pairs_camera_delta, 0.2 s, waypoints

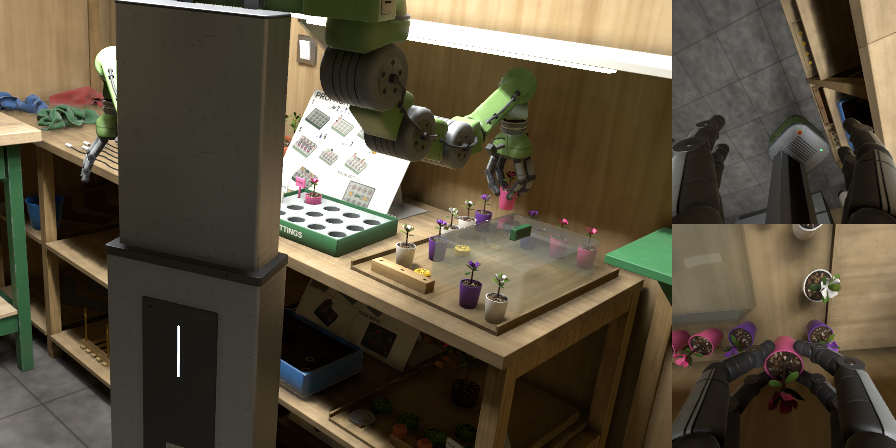R 417 -81 1829, 2 91 41, -66 -30 69, 19, tips 19 -17 146, 18 18 146, -18 19 146, -18 -19 146. L -517 -117 1793, -8 94 33, 93 -5 36, 126, tips 18 74 147, 18 -74 147, -18 -74 147, -18 74 147. Base. Camera 1473, 8 -94 -33

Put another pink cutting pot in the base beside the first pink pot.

R: position x=-39 y=-17 z=+0 rotation rx=+0.0 ry=-0.3 rz=+0.4 grip=-14 thumb thumb_x=+0 thumb_y=+10 thumb_z=-4 index index_x=+0 index_y=-16 index_z=-6 middle middle_x=+0 middle_y=-15 middle_z=-5 ring ring_x=+0 ring_y=+16 ring_z=-6 | L: position x=-1 y=+0 z=+0 rotation rx=-0.1 ry=+0.3 rz=+0.3 | base forward=+0 left=-1 turn_left=+0.0
